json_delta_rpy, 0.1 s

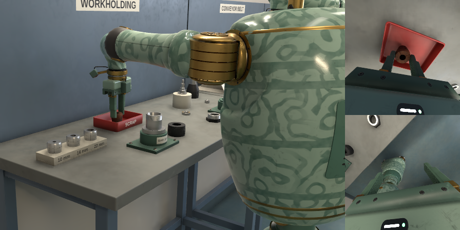R 396 -261 266, 0 0 -100, 0 -100 0, 110. L 646 212 51, 0 -1 -100, 55 -84 1, 39. Base. Camera -648 779 422, 82 -51 -26, -51 -86 4

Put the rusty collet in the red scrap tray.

{"left": {"position": {"x": -0.4, "y": -0.1, "z": -0.5}, "rotation": {"roll": 0.2, "pitch": 0.0, "yaw": 0.0}, "grip": 0.45}}
